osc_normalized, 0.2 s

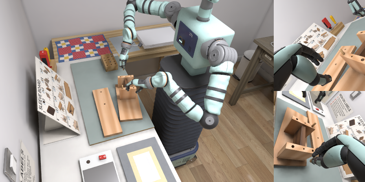R 385 -149 1028, 0 0 -100, 71 70 0, 0, tips 13 36 105, 20 47 106, 5 45 104. L 408 81 1042, 26 -25 -93, -83 44 -35, 36, tips 13 -15 105, 18 -64 106, 4 -64 105. Base. Camera 721 860 1867, -28 -65 -70, -93 35 5

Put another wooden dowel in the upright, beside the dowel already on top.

[-0.020, 0.238, 0.006, 0.000, 0.000, 0.000, 1.00, 0.000, 0.000, 0.000, 0.000, 0.000, 0.000, 0.000, 0.000, 0.000, 0.000, 0.000, 0.000, 0.000, 0.000, 0.000, 0.09, 0.000, 0.000, 0.000, 0.000, 0.000, 0.000, 0.000, 0.000, 0.000, 0.000, 0.000, 0.000]
